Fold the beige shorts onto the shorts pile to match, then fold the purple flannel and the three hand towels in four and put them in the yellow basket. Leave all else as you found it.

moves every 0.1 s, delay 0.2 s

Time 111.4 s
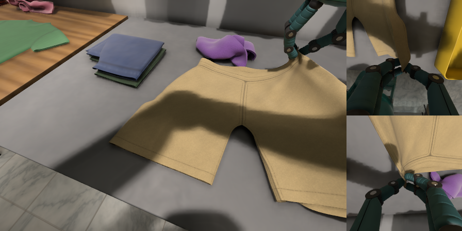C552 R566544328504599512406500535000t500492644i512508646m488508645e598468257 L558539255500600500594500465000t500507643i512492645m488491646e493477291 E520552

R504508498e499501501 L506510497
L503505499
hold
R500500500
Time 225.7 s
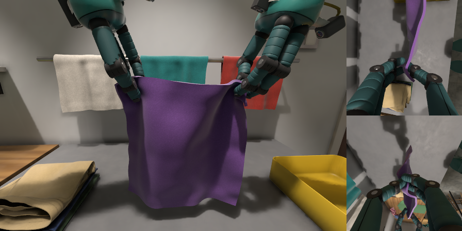C515 R527506315467594512503514401000t500495643i512502644m488509646e611460273 L481506313530594516507515401000t500510646i512494648m488494647e395452274 E497515

R503510490500500496500 L499509490499499504500e504495500
R503513489500500495500 L500512489499499506500
R503519491500501494500 L500518490499500507500
R502520495500501494500 L500519494499500507500
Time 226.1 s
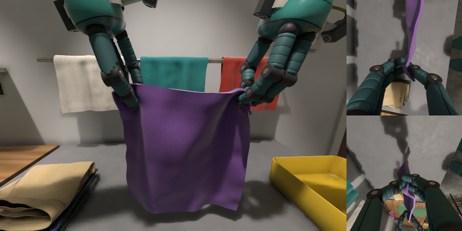C515 R527509312471595513503514401000t500495643i512502644m488509646e611460273 L481509310526595516507515401000t500510646i512494648m488494647e396452274 E497515

R500521501500501493500 L500521501
R498521507500501493500 L500522507500500502500
R498521511500500494500e488505511 L499521512
R499520513500500495500 L500519514
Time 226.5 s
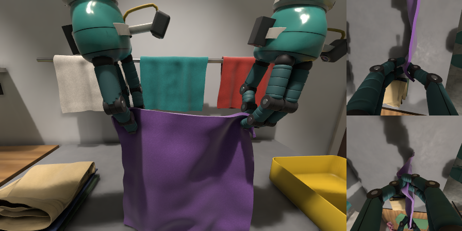C515 R528518310481597513503514401000t500495643i512502644m488509646e609462275 L481517308518597515506514401000t500510646i512494648m488494647e400453277 E497515

R499518515501500496500 L499518515
R499517516501500497500 L499516516
R499517518500501497500 L499516517
R498516519500501497500 L499516518
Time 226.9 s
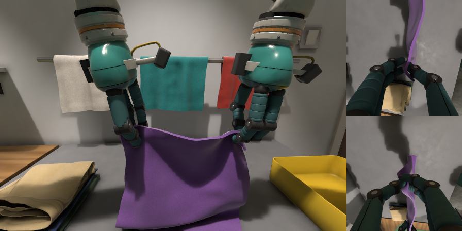C515 R528528317489599513504514401000t500495643i512502644m488509646e604465280 L480527315517597515506514401000t500510646i512494648m488494647e401459279 E497515

R499516518501500497500 L499517518
R499517517502500498500 L498517517501500500500
R499517516502500499500 L499517516502500500500
R499517516502500499500 L499517516502499500500
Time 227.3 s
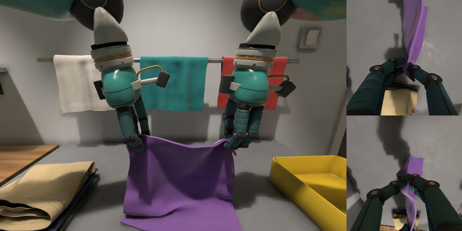C515 R528535325493599514504514401000t500495644i512502644m488509646e599469284 L480535323517597515506514401000t500510646i512494648m488494647e404464281 E497515

R500517517502500498500 L499517518502499500500
R500517517 L499518518502500500500
R499516517502500499500 L499517517502500500500
R499516517503501500500 L499515517503500500500
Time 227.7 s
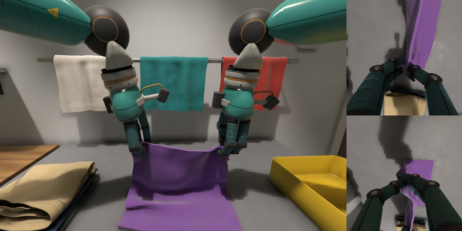C515 R527543333496599516504516401000t500495643i512502644m488509646e595474286 L480542330517597517507516402000t500510646i512494648m488494647e407469283 E497515

R499514515503500500500m500489496 L499514515
R499512514502500500500 L500512513502500500500
R499508511502500500500 L500509510
R500506507 L499506507
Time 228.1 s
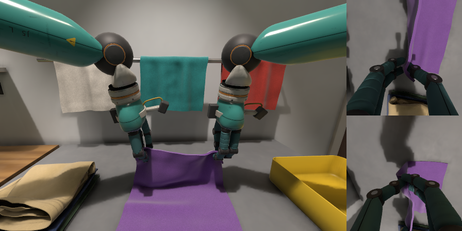C515 R527549340496598519504519402000t500495644i512502644m488509646e591478288 L479549337516597520506519402000t500510646i512494648m488494647e410474284 E497515

R500503503 L500503504501500500500
R500501501
hold
hold
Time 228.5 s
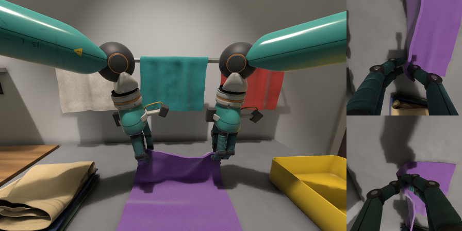C515 R527552343496598520504521402000t500495644i512502644m488509646e589480289 L479551340516596522506521402000t500510646i512494648m488494647e411476285 E497515

hold
hold
hold
E500502
